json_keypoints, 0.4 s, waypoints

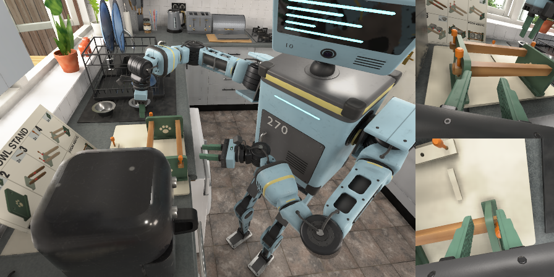R 431 -510 157, 9 -5 -99, -50 -87 0, 35. L 345 -173 134, 63 -75 -17, -76 -64 1, 40. Base. Camera 724 281 708, -50 -57 -65, -78 62 5
{"right": {"points": [420.1, -504.6, 276.4, 444.3, -486.6, 157.1, 417.2, -533.9, 156.9]}, "left": {"points": [269.1, -82.3, 154.5, 322.4, -192.0, 134.2, 368.0, -153.5, 133.7]}, "base": [0.0, 0.0, 0.000]}

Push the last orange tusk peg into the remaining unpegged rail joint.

{"right": {"points": [569.8, -519.1, 220.9, 590.3, -500.4, 101.0, 563.3, -547.8, 101.4]}, "left": {"points": [270.1, -82.3, 154.3, 323.3, -192.1, 134.0, 369.0, -153.6, 133.4]}, "base": [0.1, 0.0, 0.000]}
